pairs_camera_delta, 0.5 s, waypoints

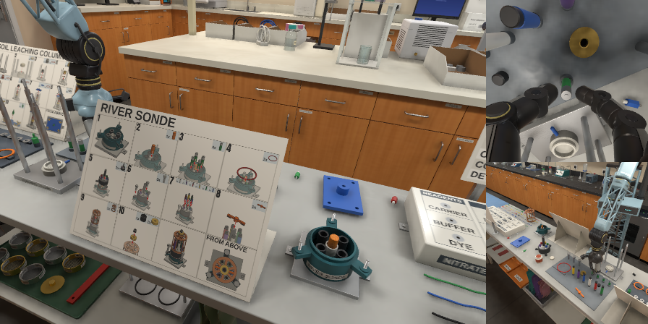R -426 -52 856, -6 86 51, 63 43 -65, 22, tips 0 -24 176, 30 125 157, 0 21 178, -30 125 157. Base. Camera 480, 6 -86 -51

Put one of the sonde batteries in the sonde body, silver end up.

position x=+0 y=+0 z=+0 grip=-13 thumb thumb_x=+0 thumb_y=+8 thumb_z=+0 index index_x=+0 index_y=-1 index_z=+0 middle middle_x=+0 middle_y=-7 middle_z=+0 ring ring_x=+0 ring_y=-1 ring_z=+0 | base forward=+0 left=+0 turn_left=+0.0
